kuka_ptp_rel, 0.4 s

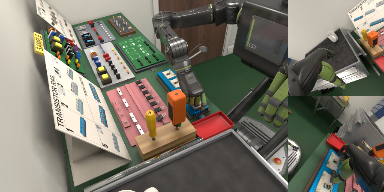R joints 80 38 -80 110 92 -60 -15, 408 -20 831, 0 1 -100, 10 99 1, 38, tips 14 12 111, 14 87 112, 6 44 74, -10 40 66, -21 39 59. L joints 100 50 -45 99 76 -115 39, 457 289 1124, 0 0 -100, -100 0 0, 96, tips 15 12 123, 21 -106 124, 4 -106 125, -13 -107 122, -28 -104 102. Torso joints 281. Base. Camera 814 425 1431, -30 -67 -68, -87 49 -10

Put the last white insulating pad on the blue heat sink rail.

R: PTP_REL {A1 1.30, A2 -0.11, A3 0.84, A4 -0.02, A5 0.51, A6 -0.91, A7 1.74}
R: GRIP(38.9)
R: SET_thumb({thumb_x 1.1, thumb_y 0.3, thumb_z -0.1})
R: SET_index({index_x 0.6, index_y -4.9, index_z -0.4})
L: PTP_REL {A1 0.03, A2 0.07, A3 0.08, A4 0.16, A5 0.10, A6 -0.08, A7 0.10}
